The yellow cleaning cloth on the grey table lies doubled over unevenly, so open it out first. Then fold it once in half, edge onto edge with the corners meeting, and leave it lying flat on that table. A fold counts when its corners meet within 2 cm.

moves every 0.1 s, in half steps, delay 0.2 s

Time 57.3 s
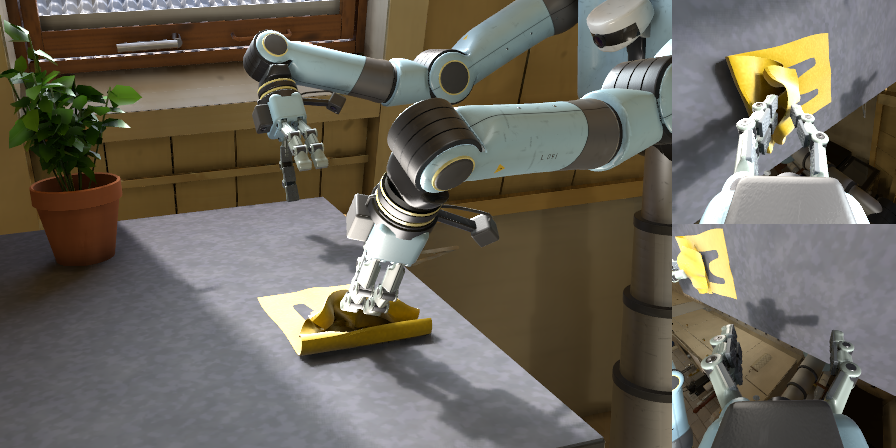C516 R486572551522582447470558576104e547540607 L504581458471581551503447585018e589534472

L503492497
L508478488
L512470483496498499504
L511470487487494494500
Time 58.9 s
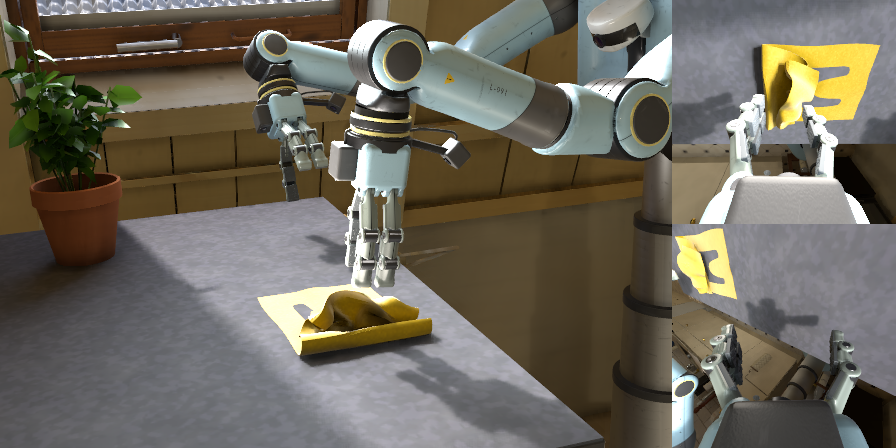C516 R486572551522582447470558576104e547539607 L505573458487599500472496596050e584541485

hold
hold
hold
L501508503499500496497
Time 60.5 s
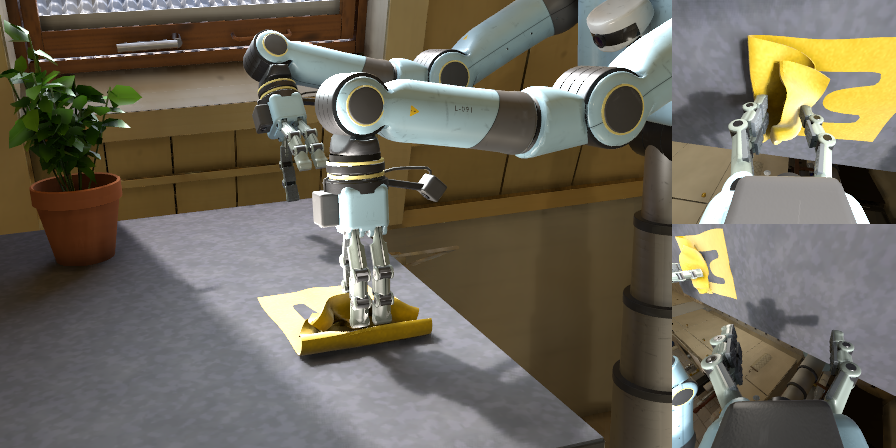C516 R486572551522582447470558576104e547540607 L504587460500599490470510595043e579538492

hold
L502504501
L502508501
L500510500
L500510500
L502510501
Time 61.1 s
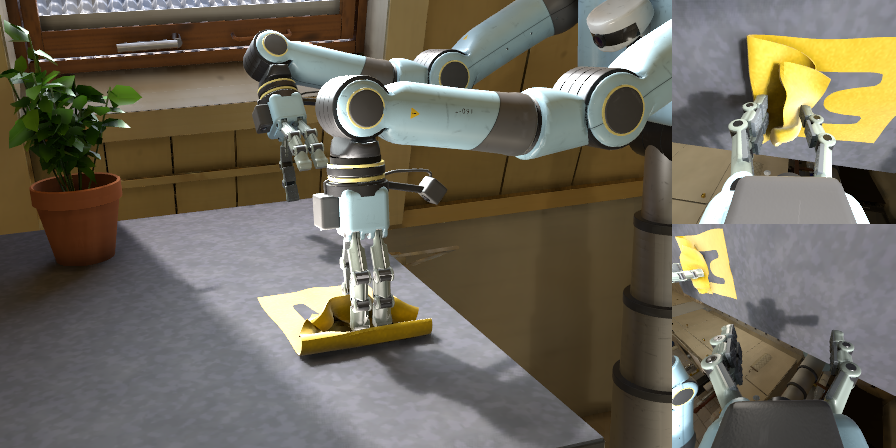C516 R486572551522582447470558576104e547540607 L505588460500599490470510595043e580538492

L502512501
L502512501
L500496500
hold
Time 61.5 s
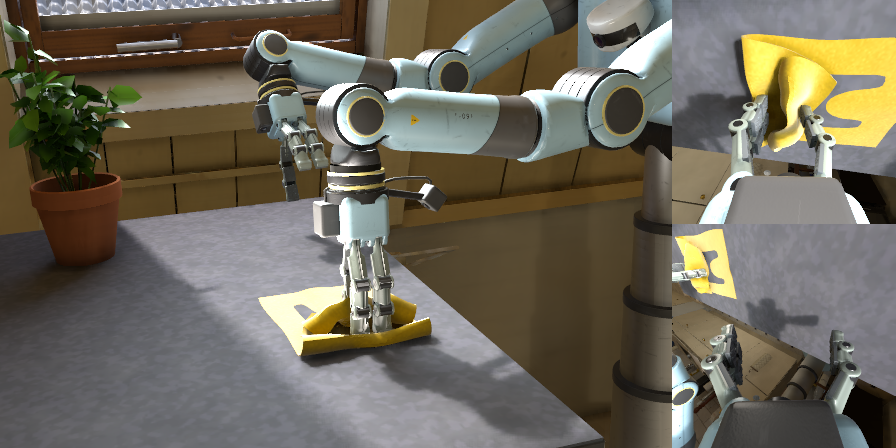C516 R486572551522582446470558576104e547539607 L504590460500599490470510595043e580538492

hold
L502500501
hold
hold
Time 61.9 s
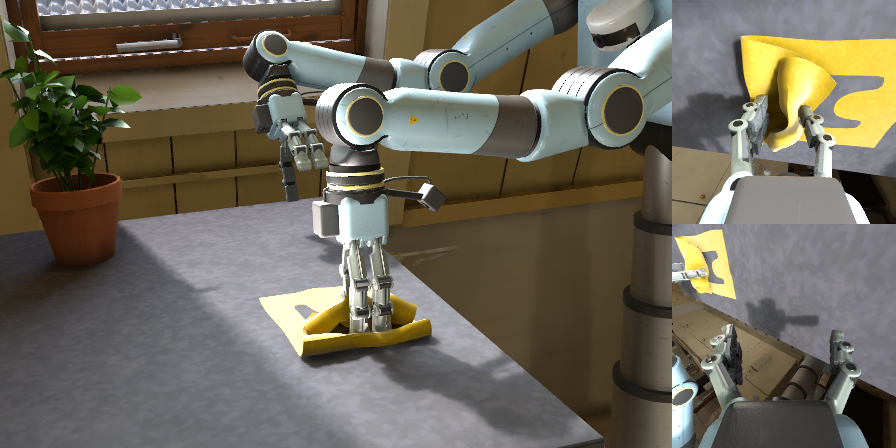C516 R486572551522582447470558576104e547540607 L504589460500599490470510595043e580538492

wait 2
L502502501
L501504498502500501507
L501506496504500501500
L503506492508500503513
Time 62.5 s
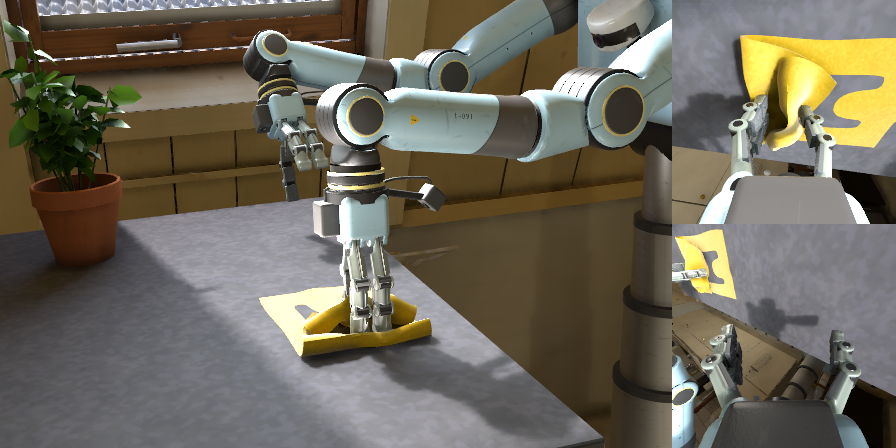C516 R486572551522582447470558576104e547540607 L504590460500599490470510595043e580538492

L504506493511500504500
L504506493511500504500
L504504495508500503500
L503502497506500502500
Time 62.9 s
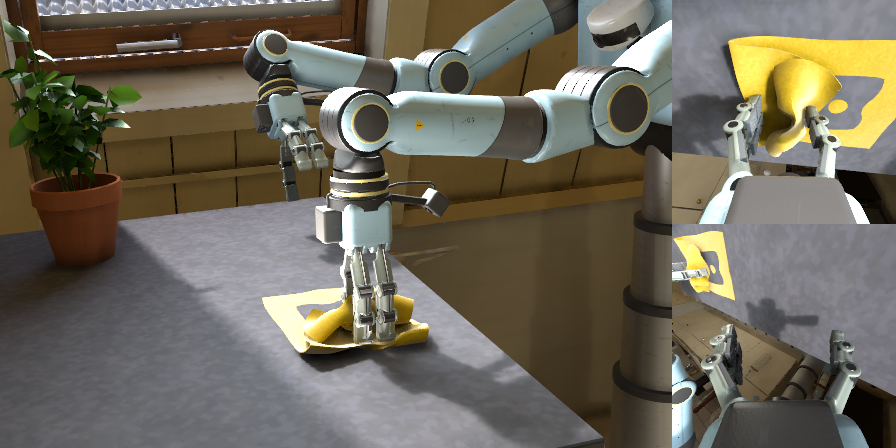C516 R486572551522582447470558576104e547540607 L505591459498600496469503595057e581537489

L501502498
hold
hold
hold
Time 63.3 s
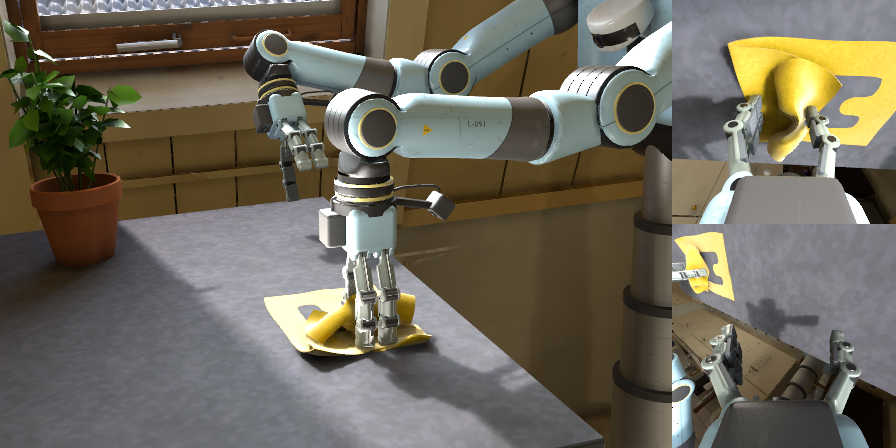C516 R486572551522582447470558576104e547540607 L505591458497600500469500595057e581537488

hold
L502504501498500499500
L502504501498500499507
L499506502
L499506504500500500512
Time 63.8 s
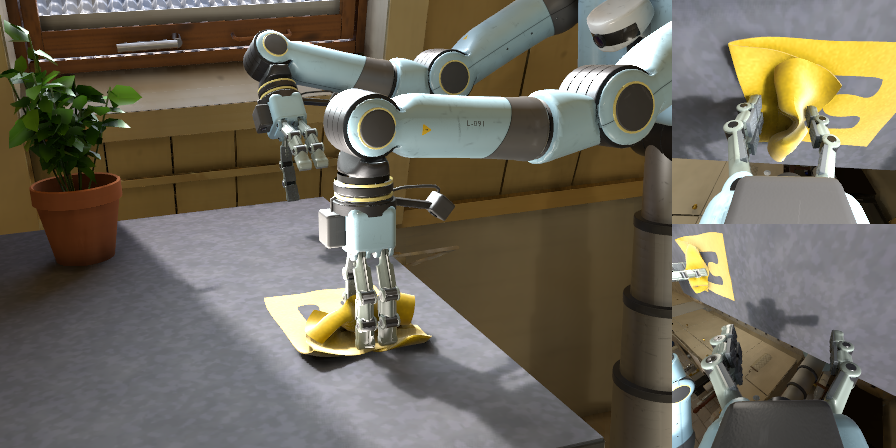C516 R486572551522582447470558576104e547539607 L505591458497600499469501595057e581537488

L500506506
L499506508500500500509
L499506508
L497506508
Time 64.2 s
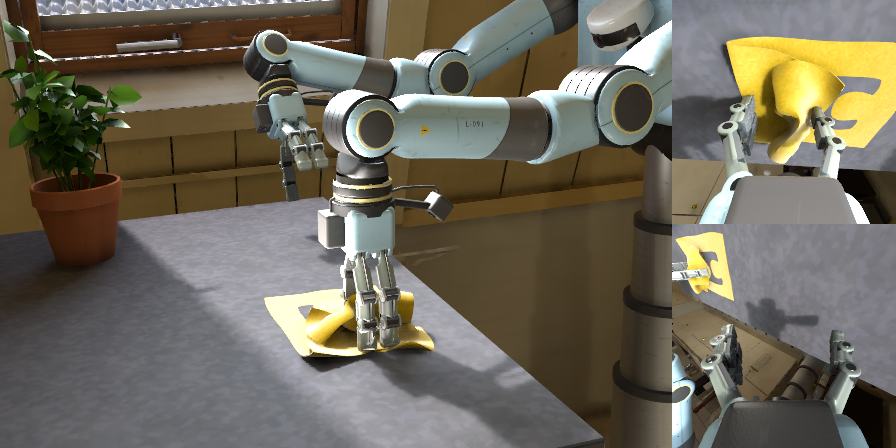C516 R486572551522582447470558576104e547540607 L505591459497600499469501595076e581537488

L497506508
hold
L501506504
hold
